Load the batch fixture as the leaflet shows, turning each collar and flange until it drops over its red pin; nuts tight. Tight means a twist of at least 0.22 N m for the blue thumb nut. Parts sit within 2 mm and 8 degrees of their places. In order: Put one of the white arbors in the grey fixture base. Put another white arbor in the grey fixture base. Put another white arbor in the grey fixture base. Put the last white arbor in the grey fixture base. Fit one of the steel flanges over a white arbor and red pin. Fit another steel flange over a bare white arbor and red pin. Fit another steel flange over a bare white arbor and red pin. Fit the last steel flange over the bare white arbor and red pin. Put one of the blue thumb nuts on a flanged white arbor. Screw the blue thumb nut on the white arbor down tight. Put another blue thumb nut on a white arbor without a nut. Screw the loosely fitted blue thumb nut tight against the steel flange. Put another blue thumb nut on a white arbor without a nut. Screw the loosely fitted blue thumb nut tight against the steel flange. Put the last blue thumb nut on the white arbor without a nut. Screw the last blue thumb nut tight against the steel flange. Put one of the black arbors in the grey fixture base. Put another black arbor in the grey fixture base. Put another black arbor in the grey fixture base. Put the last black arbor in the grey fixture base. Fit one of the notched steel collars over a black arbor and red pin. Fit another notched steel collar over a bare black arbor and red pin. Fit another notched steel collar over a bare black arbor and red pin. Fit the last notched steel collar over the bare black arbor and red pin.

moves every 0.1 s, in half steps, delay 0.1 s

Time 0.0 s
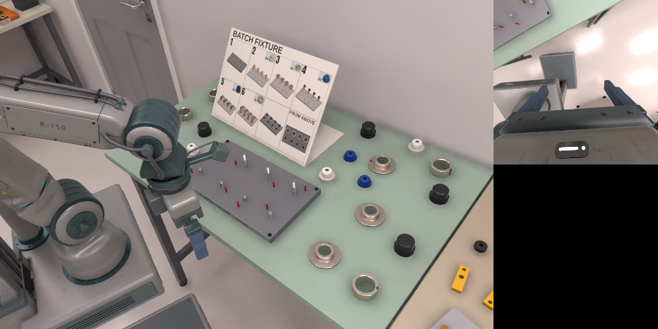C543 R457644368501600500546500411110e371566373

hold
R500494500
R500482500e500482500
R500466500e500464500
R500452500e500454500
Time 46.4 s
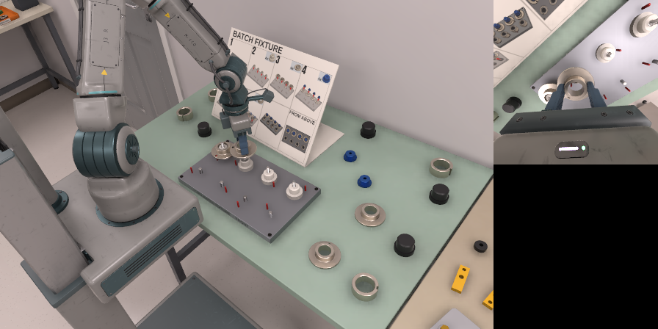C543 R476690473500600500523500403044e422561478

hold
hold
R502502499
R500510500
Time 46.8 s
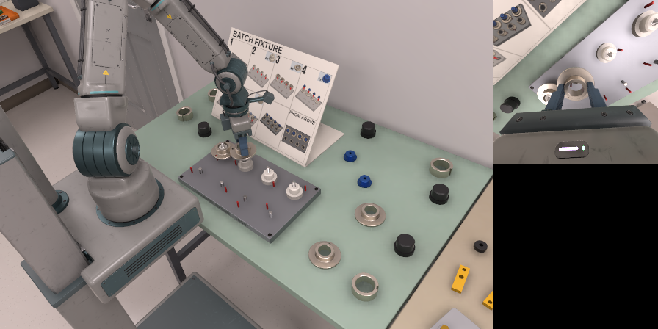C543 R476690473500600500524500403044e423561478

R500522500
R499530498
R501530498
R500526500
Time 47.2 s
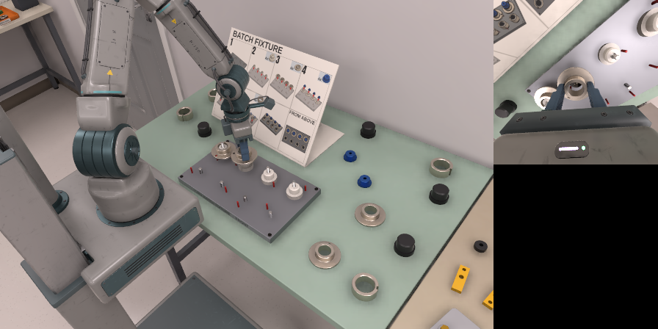C543 R476696473499600500524500403044e427564481

R500522500
R500520500
R500516500
R500514500
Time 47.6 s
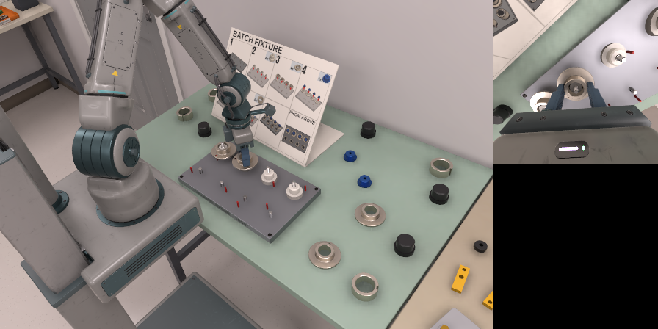C543 R476700473500600500524500403044e431567482

hold
hold
R500502500500500500513
hold
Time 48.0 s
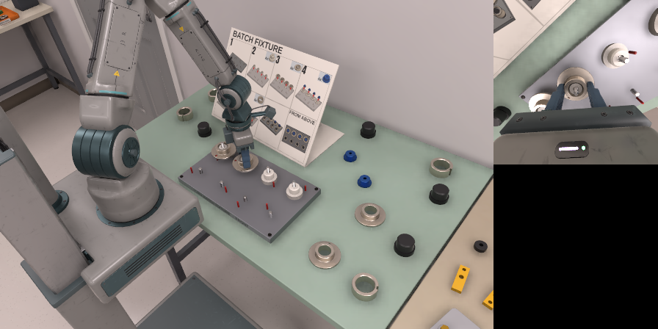C543 R476701473500600500524500403045e432567482

hold
hold
R500496500
R500476500
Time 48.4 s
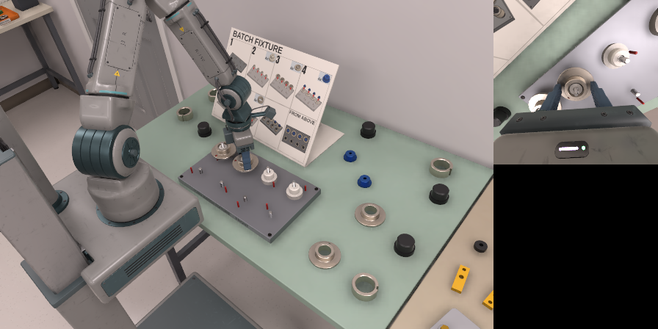C543 R476701473500600500524500403057e432567483

R501450498e461474482
R510430493e456466471
R525428484e468468468
R555452467500498500500e512486478
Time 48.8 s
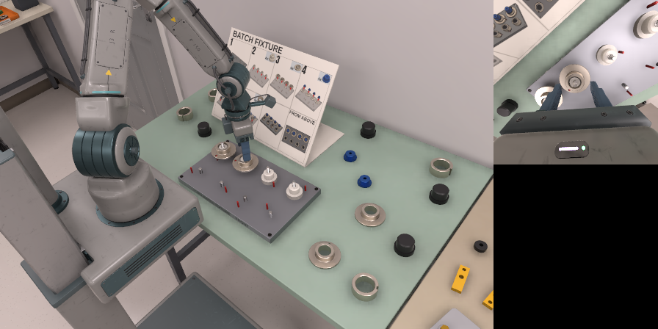C543 R479687471500600500524500403057e424561477

R585480448e556508492
R605500438e583524499
R610504434500498500503e593530498
R609506432e594534493
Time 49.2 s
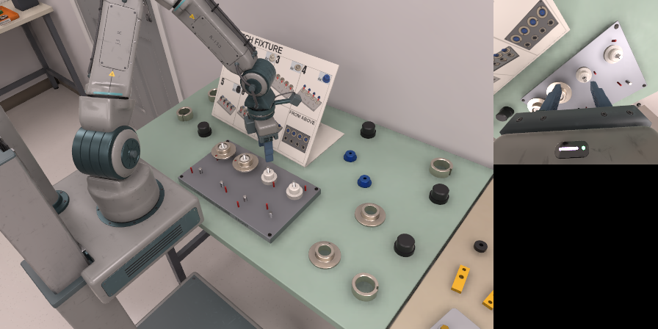C543 R501686457500600500525500403060e439564476

R609506432e594536487
R609506432500498500500e591540482
R609504432e589544476
R609506432e588546472
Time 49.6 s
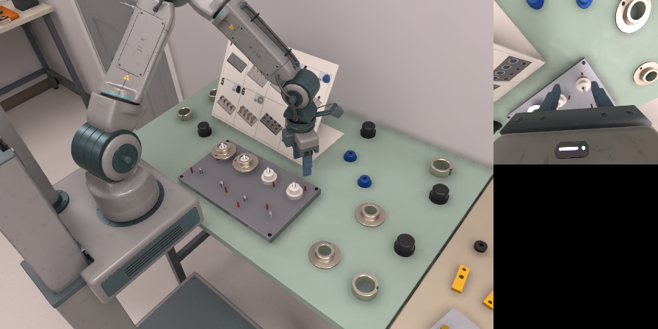C543 R521687444499600500527500404060e458573472

R610506434501498498500e586550466
R610506434e582552461
R608508435e579556456
R595518441e574558455
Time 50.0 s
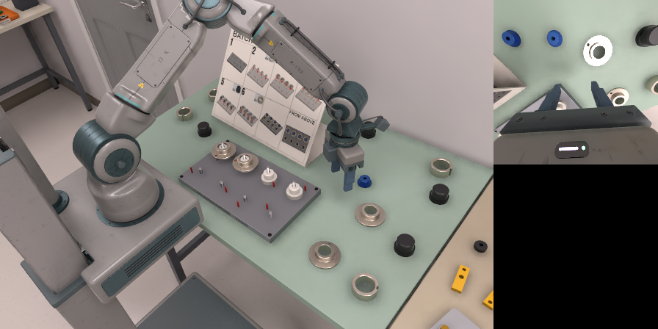C543 R543689430499600500528500404060e476584463

R580534452500498500500e563560461
R548546471e546550472
R521550487e526536488
R504532499e510518499
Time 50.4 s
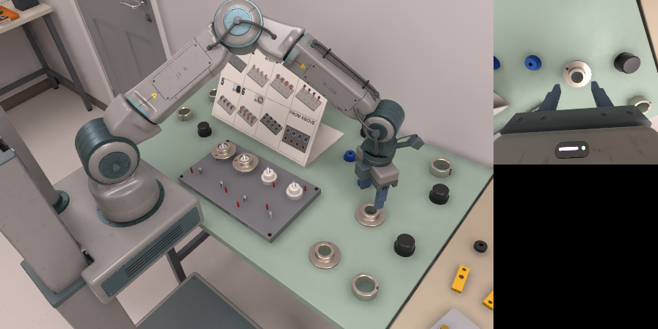C543 R554697423499600500528500404060e487595457

R500512500e502506501
hold
hold
R500516500
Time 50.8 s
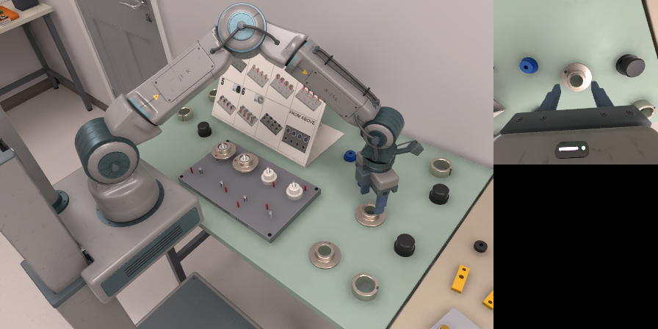C543 R554699422499600500528500404060e487596457

R499534498
R499544498
R499540498
R498528501
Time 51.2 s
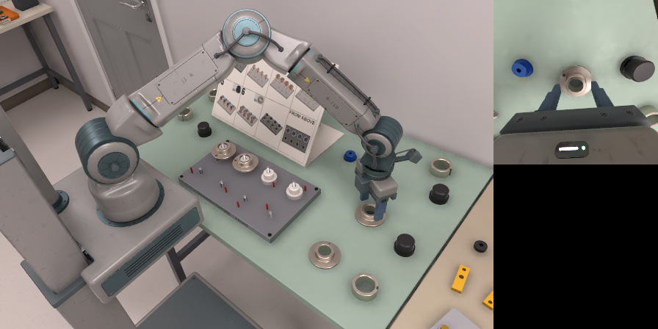C543 R554707422499600500528500404060e489600456

R499516502499500498460
R500506500499500498460
R500502500500500500460
R500502500500500500490
R500498500500500500490
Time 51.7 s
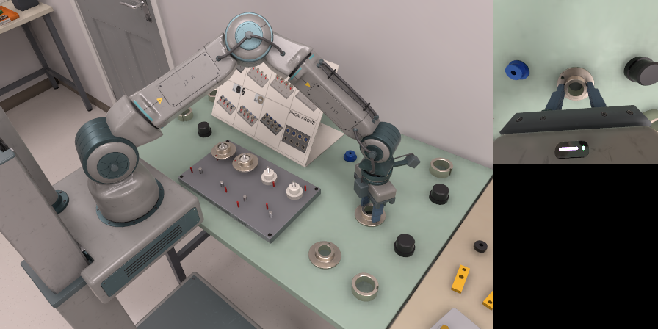C543 R554709422500600500529500404043e490601456

R500478500500500500490
R498452501
R494418502500504500500e473454508
R483398505500510500500e463444515
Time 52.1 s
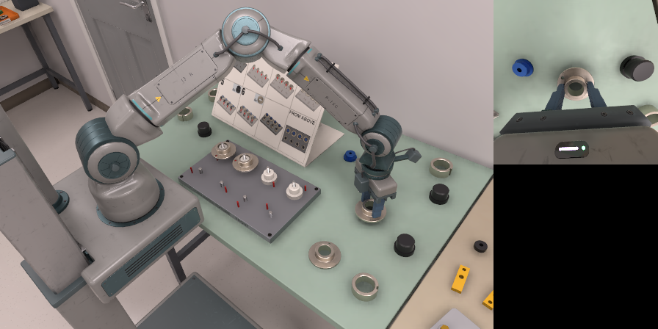C543 R554700422500600500527500404044e487595457

R457410517500524500500e448438528
R427438530500538500500e437438539
R404466541501552502500e427446551
R391484547501560502500
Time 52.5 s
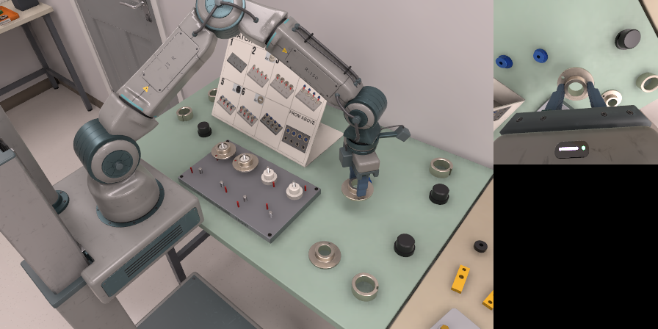C543 R538685429500600501496501400044e474583465

R385494548499564502500
R386494546499562502500
R394496544499558502500e418472547
R405504538500552500500e429482542
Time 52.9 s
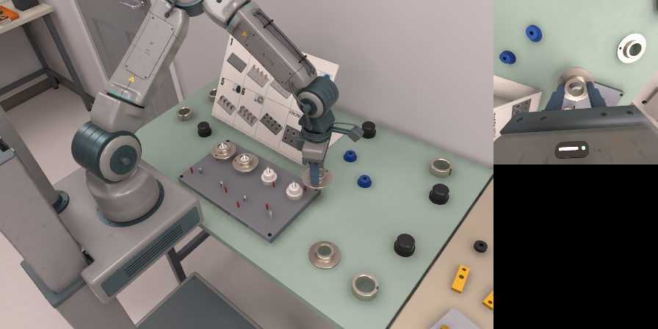C543 R515685440500600501455501411044e457575475

R437520527500536500500
R466530512501518502500
R490524503501506502500
R498508501500502500500
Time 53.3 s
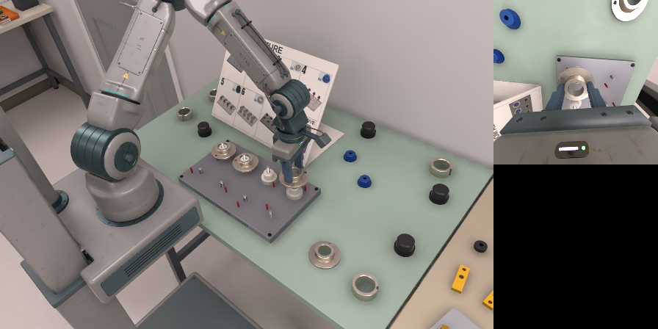C543 R509690442500600501444501417044e452575479

hold
hold
R501500498
R499500496498498501500
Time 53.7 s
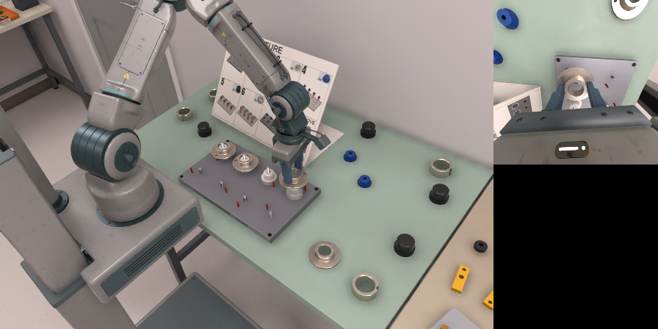C543 R509690442500600501443501418044e452575480

R499500496
R499504498
R499516498
R499528498
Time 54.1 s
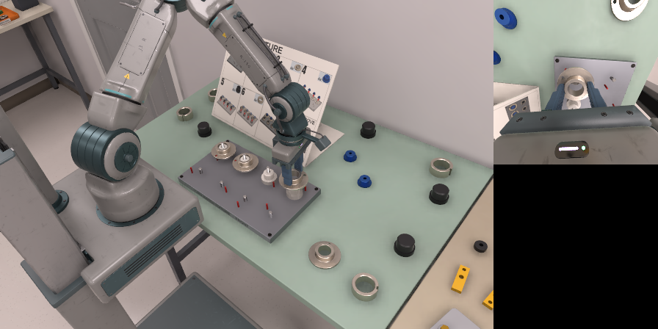C543 R509692442500600500444500417044e453576480

R500532500
R500528500
R500522500
R500518500
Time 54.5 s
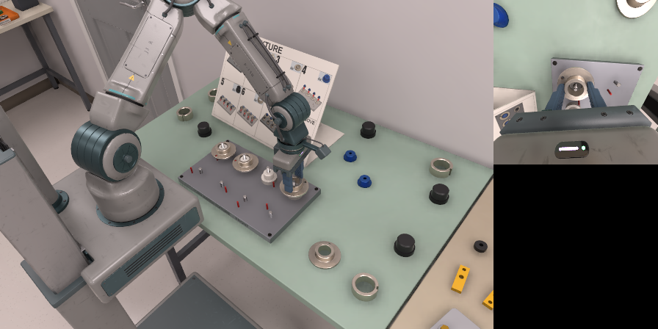C543 R509698442500600500444500417044e457579480

R500516500
R500514500
hold
hold
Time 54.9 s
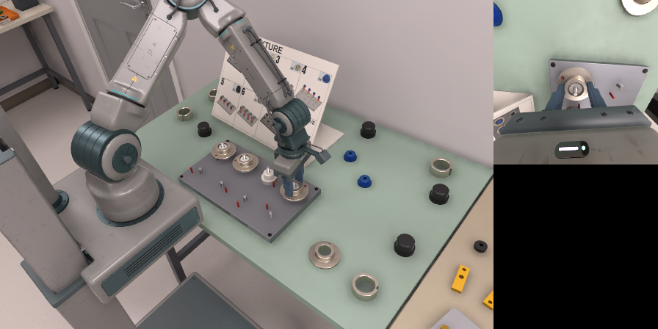C543 R509701442500600500444500417044e459580480

hold
R500504500501500502514
hold
hold
hold
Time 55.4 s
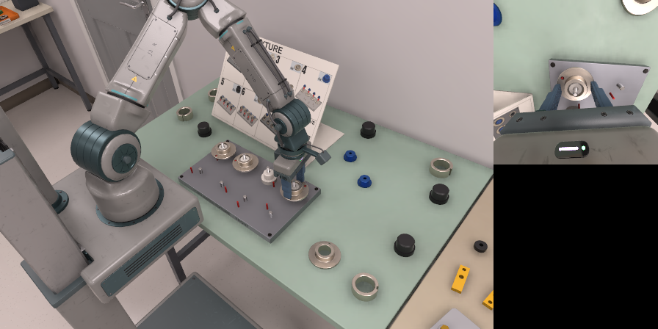C543 R509701442499600501444500417058e459581480

R498488501
R500464500e476484503
R502440493500494500500
R505428480500478500500
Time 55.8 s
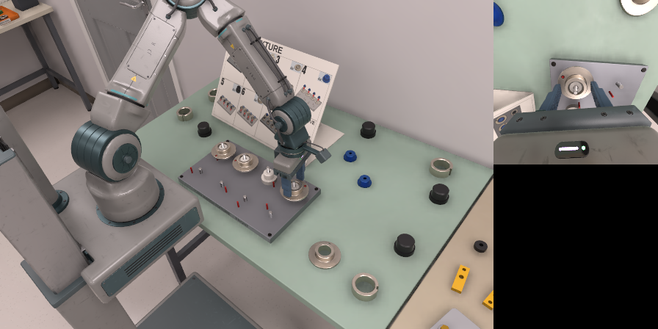C543 R509696442499600501444500417058e455578480

R512438461500460500500
R520466440500438500500
R526492426500424500500e541482440
R527504421500418500500e548490438
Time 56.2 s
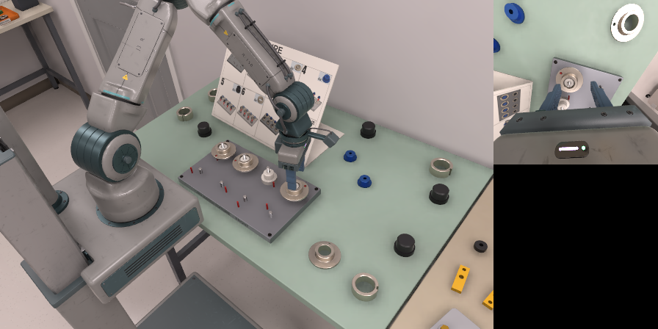C543 R512686430499600500483500401058e458570469

R525506422500418500500e547490434
R525504422501418498500e544490429
R524506420501418498503
R524506420499418498500
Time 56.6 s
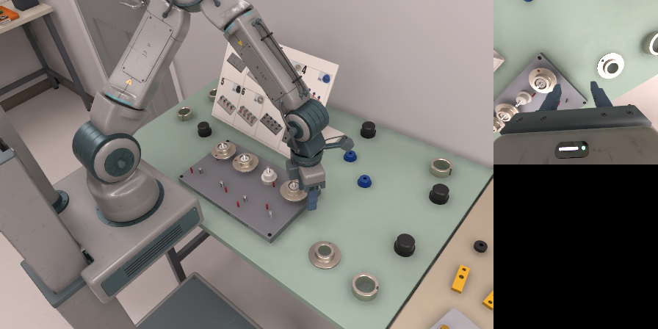C543 R516687415500600500535500406059e467569454

R526510424500418500500
R524522426500420500500
R521536436500432500500
R511550459500458500500e538528460
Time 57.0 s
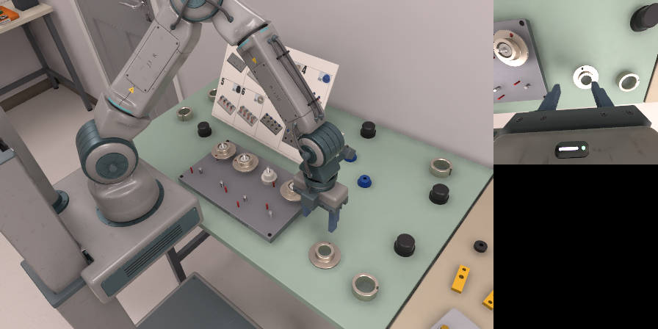C543 R522692397499600500584500445061e475570438

R506548484499482498500e530528481
R501528498e517516493
Re505504496
R498500499500500500500
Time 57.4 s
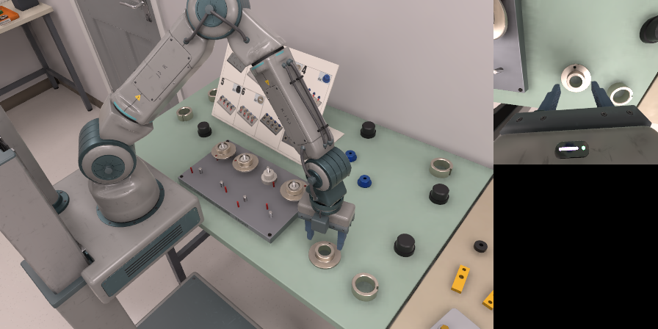C543 R522699395500600499588500453061e479574435

hold
R500506500
R499522496
R498538494
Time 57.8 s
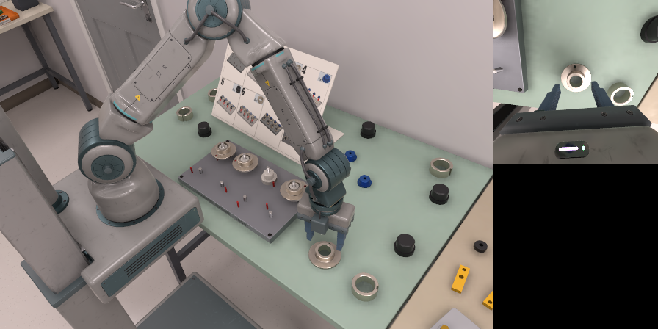C543 R522701395500600499588500453061e480575435

R499544496
R499540498
R500526500
R500512500500500500460
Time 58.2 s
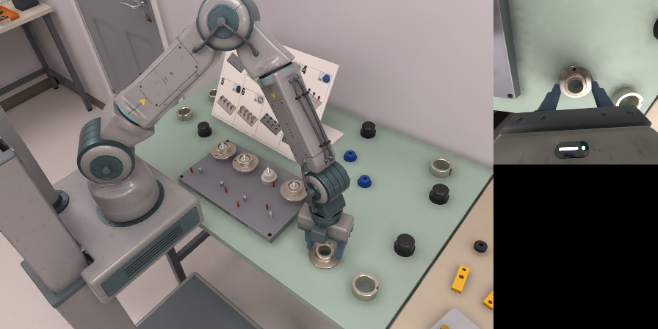C543 R522708394500600499588500453061e484580432

R500504500502500499460
R500502500502500499490
R500500500500500500490
R500490500500500500490
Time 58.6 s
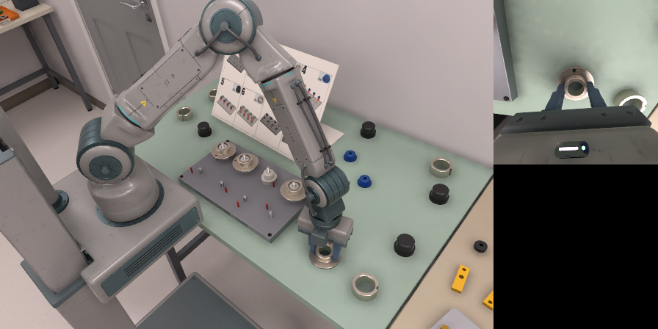C543 R522709394500600500588500453044e485580432

R500466500e483482513
R497432503500504500500e466464525
R494402514500512500500e446446535
R486398529500528500500e436444544
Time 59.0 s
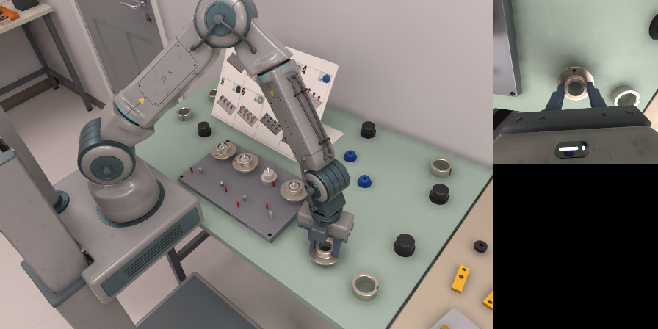C543 R522700395500600500587500451044e478573436

R473426552498554501500
R465460571498574501500
R460484578501582502500
R460492578501582502500e459496573
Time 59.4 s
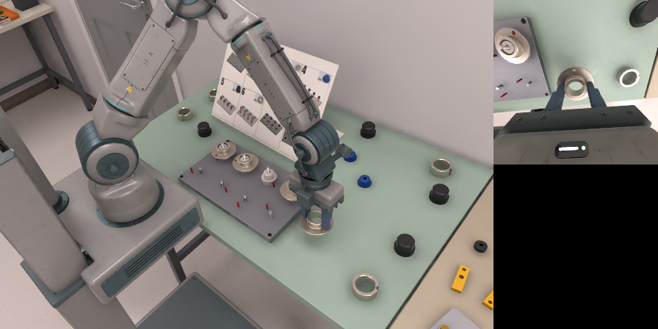C543 R516686407501600499559499420044e466566449

R460496576500582500500e456502576
R460496578498582501500
R460496578500582500500
R460496578500582500500
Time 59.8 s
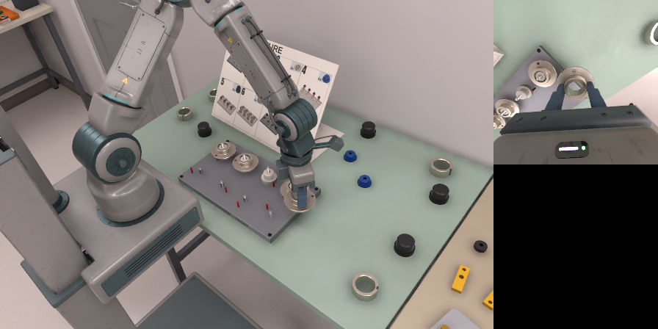C543 R508685423500600499504499400044e456566465

R460496578500584500500e441512569
R460496578501584502500e437518571
R460496578500582500500e434520565
R460498576500582500500e430522560
